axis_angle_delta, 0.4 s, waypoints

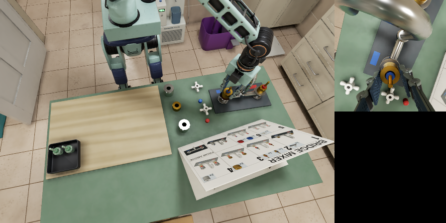R 481 395 971, 1 0 -100, 83 56 0, 39. Base. Camera 804 48 1639, -39 8 -92, 20 98 1

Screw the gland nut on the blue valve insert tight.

position: 0.0 0.1 0.0; rotation: 0.02 -0.01 -1.00 29.2; gripper: 2.7
base: 0.0 0.0 0.0
